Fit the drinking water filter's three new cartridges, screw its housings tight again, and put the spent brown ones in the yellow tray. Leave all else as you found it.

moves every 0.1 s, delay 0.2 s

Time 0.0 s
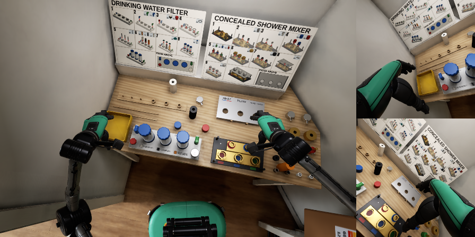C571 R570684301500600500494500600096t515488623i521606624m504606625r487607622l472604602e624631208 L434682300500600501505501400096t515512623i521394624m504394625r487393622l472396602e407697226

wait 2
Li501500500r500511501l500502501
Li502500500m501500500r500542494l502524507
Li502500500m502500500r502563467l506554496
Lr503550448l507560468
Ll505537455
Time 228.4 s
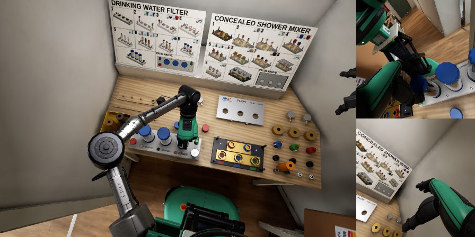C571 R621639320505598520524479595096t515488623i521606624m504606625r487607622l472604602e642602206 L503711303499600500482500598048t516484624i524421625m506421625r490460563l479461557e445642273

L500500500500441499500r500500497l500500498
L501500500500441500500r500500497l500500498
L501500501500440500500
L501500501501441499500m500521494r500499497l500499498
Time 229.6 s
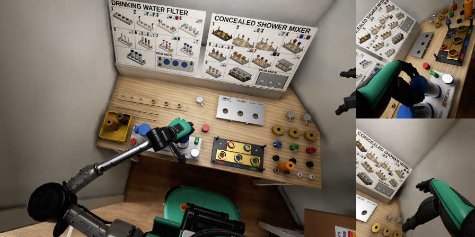C571 R621638320505598520524479595096t515488623i521606624m504606625r487607622l472604602e642602206 L502710303501600500438500422047t515485624i524422625m506422625r490458556l478458551e416647241

L500501502501450501500
L500501502500444501500
L500501502499440501500t504460487i498520496m500518495e542492552
L500501502499439501500e548490550
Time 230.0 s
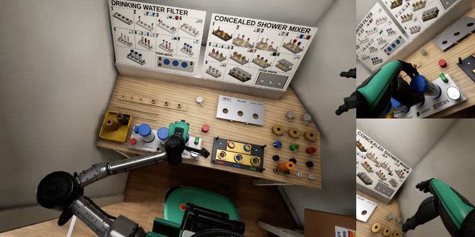C571 R621638320505598520524479595096t515488623i521606624m504606625r487607622l472604602e642602206 L502710303501600500506500400047t514485624i524423625m506423625r490457556l478458551e423646254

L499501502500439502500t506460488
L499501502499439502500i497519496e547500535
L500501501498448502500e539495525
L500500501498461502500e529489516
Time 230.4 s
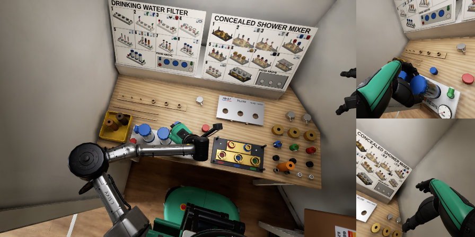C571 R621639319505598520524479595096t515488623i521606624m504606625r487607622l472604602e642601206 L502710303501600501587500451047t513485624i524423625m506422625r490457556l478458551e442644271

L500500501499476502500t507461488i497518496m500517495e518490509
L500500501499489501500
hold
Lt507460488i498519496m500518495
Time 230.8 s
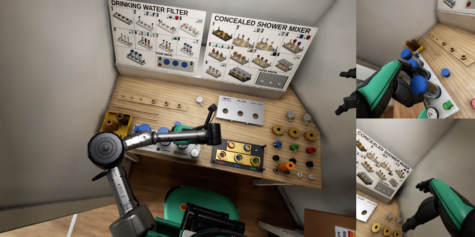C571 R621638320505598520524479595096t515488623i521606624m504606625r487607622l472604602e642602206 L503710303500600501598500478047t513485624i524423625m506422625r490457556l478458551e450641275

L500500500500500500500t508459487
hold
L500500501
hold
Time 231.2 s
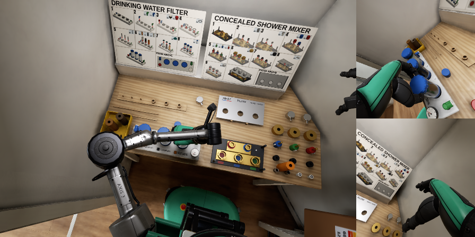C571 R621638320505598520524479595096t515488623i521606624m504606625r487607622l472604602e642602206 L503710302500600501598500478047t515485624i524423625m506422625r490457556l478458551e449641275

hold
L500500501499501501500t503476495i498511498m500510497
L500500502499502501500t500498500i500501500m500501500e503495501
L500500502499505501500t500501500i500499500m500499500e502491500
L499500501499509501500t500501500i500499500m500499500
L500500501499519500500t501501500i500498500m500498500e493492496
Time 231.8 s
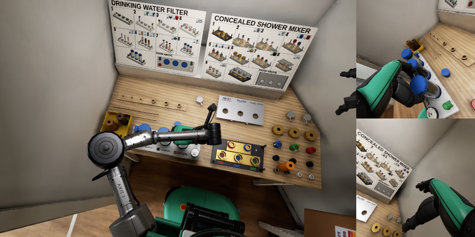C571 R621638320505598520524479595096t515488623i521606624m504606625r487607622l472604602e642602206 L502710303500600501596501473051t514488624i524421625m506421625r490457556l478458551e450639275

L499501501499530500500t501502500i500497500m500498500
L499500500500543500500t500508499i500493500m501493500r500501502l500501501
L499500499500554500500t500509499i500491500m501491500r500502506l501502505
L499499499500559500500t500505500i500495500m500494500r500502504l500501503
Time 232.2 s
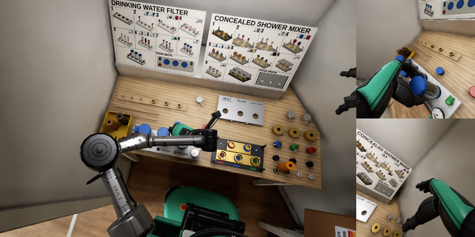C571 R621639320505598520524479595096t515488623i521606624m504606625r487607622l472604602e642602206 L502710303500600500578500437058t515491624i524417625m506418625r490457556l478458551e443637271

L499499499501560500500t500500501m500499500r500503504l501502503
L500499499501558500500r500502504l501502503
L500499499501556500500t500498500
L500500500500551500500l500500502
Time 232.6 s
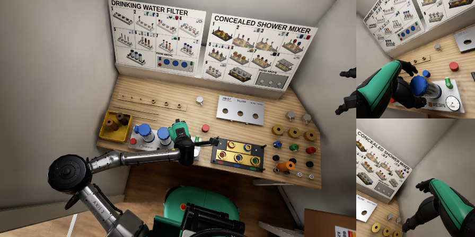C571 R621638320505598520524479595096t515488623i521606624m504606625r487607622l472604602e642602206 L502710303500600500502500400068t515495625i524412625m506412625r490460562l479461556e423642254

L499500501500546499500t500499500r500500502
L499500501500544499500l500500501
L499500501500542499500r500499501l500500501
L499499501500540499500r500499501
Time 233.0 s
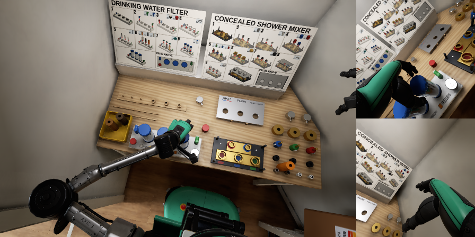C571 R621638320505598520524479595096t515488623i521606624m504606625r487607622l472604602e642602206 L503710303499600500436499423066t515494624i524412625m506413625r490461565l479462558e416646242

L500499501500540499500l500499501
L500500501500542499500
L500500501499543499500
L501500500499546500500
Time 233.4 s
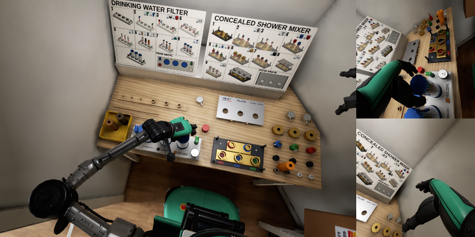C571 R621638320505598520524479595096t515488623i521606624m504606625r487607622l472604602e642602206 L503710304500600501404500473066t515494624i524412625m506413625r490460566l479461559e418645245

L501499499499553500500
L501499499499558500500
L500499500499560500500
L500500500500561500500e541498537
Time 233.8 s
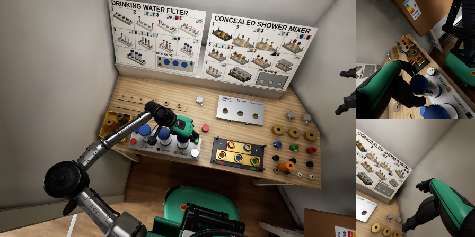C571 R621638320505598520524479595096t515488623i521606624m504606625r487607622l472604602e642602206 L503710304500600500418500557066t515494624i524412625m506413625r490460566l479461560e428644259

L500500499500561500500
L500499499500560501500e542494528
L500499499500560502500e539491522
L500499500500555502500
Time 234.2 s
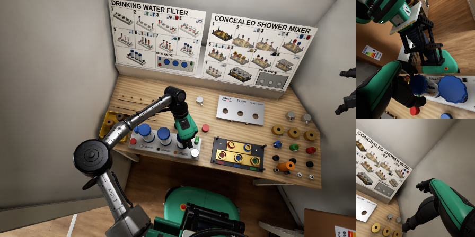C571 R621638320505598520524479595096t515488623i521606624m504606625r487607622l472604602e642602206 L503710303501600500482500598066t515494624i524412625m506413625r490460566l479461560e444643273

L500499500500543502500e522496510
L500499501500529501500
L499500501500514501500
L499500500
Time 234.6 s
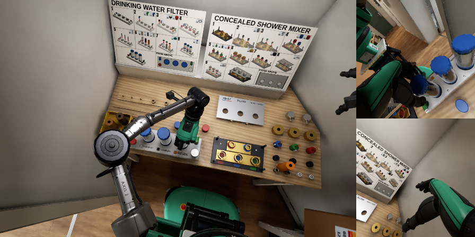C571 R621638320505598520524479595096t515488623i521606624m504606625r487607622l472604602e642602206 L503710303500600499547500588066t515494624i524412625m506413625r490460566l479461560e453641277

hold
hold
Lt500496500i500504500m500504500
L500499500500498500500t500490500i500510500m500510500
L500500500500495500500t500489500i500512500m500512500
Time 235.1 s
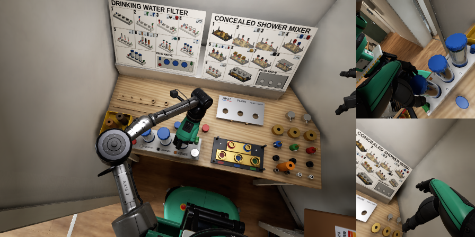C571 R621638320505598520524479595096t515488623i521606624m504606625r487607622l472604602e642602206 L503710303500600499548501588065t515493625i524413625m506414625r490460566l479461560e454641278

L500500500500491500500t500489500i500512500m500511500
L500500500501481500500t500495499i499503499m500503499e493500497
L501500501501470500500t502477496i498509499m499510497r500500497l500500498
L501500501500457500500t504461489i498517496m499518494l501500497e481501491
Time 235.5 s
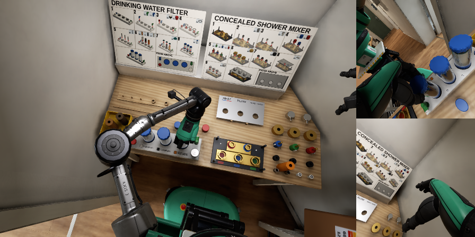C571 R621638320505598520524479595096t515488623i521606624m504606625r487607622l472604602e642602206 L503710303499600500528500596050t515486625i524421625m507421626r490460566l479461560e452641277

L501500500500447499500t504458486i498521495m499521493r500500497
L500500500500443499500t504457485i498525494m499524492r500500497l501499497
L500500500500442499500e461504474
L501500501500442500500r499500497l500500498
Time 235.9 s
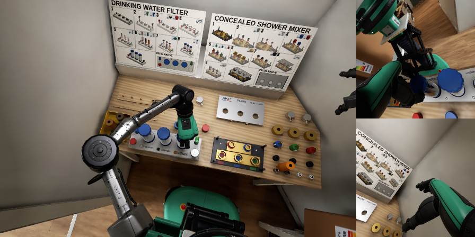C571 R621638320505598520524479595096t515488623i521606624m504606625r487607622l472604602e642602206 L503710303500600500462500593047t516484624i525421625m506421625r491460562l479460556e441643271

L501500501500442500500r499500497l500500498e461501464
L501500502501442499500
L501500502501443499500r500499497l500499498
L501500502500448499500
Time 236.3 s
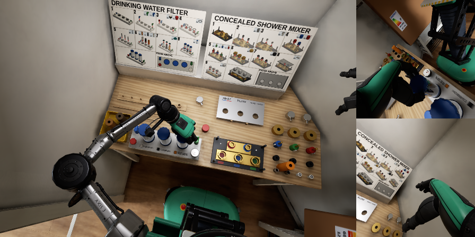C571 R621638320505598520524479595096t515488623i521606624m504606625r487607622l472604602e642601206 L503710304499600500405500531047t517484625i525422625m506422625r490460559l479460554e425644256

L501500502500453499500t501458485i497523495m500522493l500499498
L501500502500457500500
L501500502501459500500t501458486i497521496m500521494r500499499l500499499
L500500502501459500500
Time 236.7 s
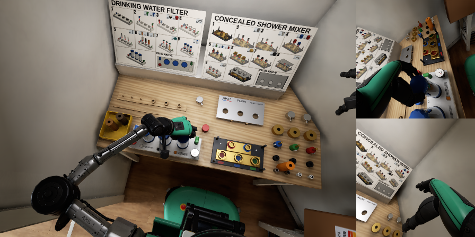C571 R621638320505598520524479595096t515488623i521606624m504606625r487607622l472604602e642601206 L503710303500600499408500461047t516485625i525423625m506422625r490459557l478459551e417646244

L500501502500459500500t502459487i497519496m499519494r500498499
L500501502500457500500t502460488
L500501502500455501500t502461488i497518496m499518494
L499501502500450501500e519493532
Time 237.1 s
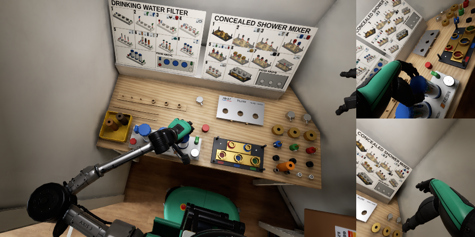C571 R621638320505598520524479595096t515488623i521606624m504606625r487607622l472604602e642601206 L503710303501600500447500415047t515485624i524423625m506422625r490457556l478458551e416647242

L499501502500445502500t504462489
L498501503500442502500e539487550
L498501502500441502500t504461488m500519494
L498501501500440502500e548495544
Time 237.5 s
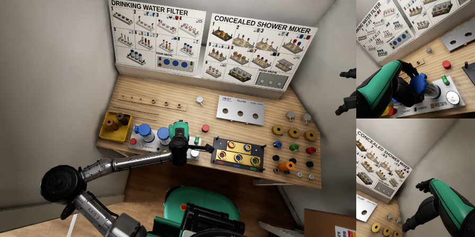C571 R621638320505598520524479595096t515488623i521606624m504606625r487607622l472604602e642602206 L503710303502600500533500406048t514486624i524423625m506423625r490457556l478458551e426643258

L498501501499441502500t504459488i498518496m500519495
L499501501499450502500e538502526
L500501499498461502500e531495518
L500500499499473502500e522488511
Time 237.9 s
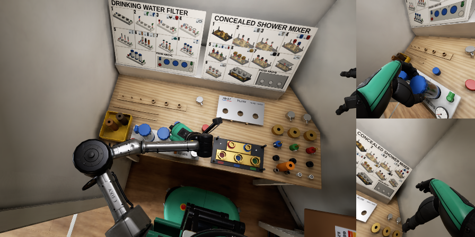C571 R621639320505598520524479595096t515488623i521606624m504606625r487607622l472604602e642602206 L502710303501600501587500450047t514485624i524423625m506422625r490457556l478458551e444642272

L499499500499482501500e515488506
L499497500499491501500t505460488e509488503
L499496499499497501500
L500495500
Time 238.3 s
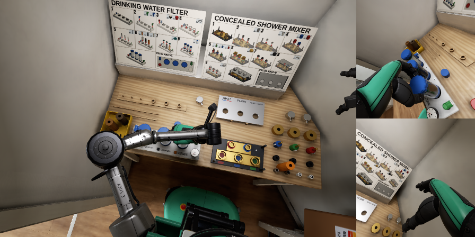C571 R621639320505598520524479595096t515488623i521606624m504606625r487607622l472604602e642602206 L502709303500600501598500478048t514485624i524423625m506422625r490457556l478458551e450638275

hold
L500499500500500500500
hold
L500499499
L500491499500503500500e499493498
L500480500500507500500t505461488m500519494e496484495
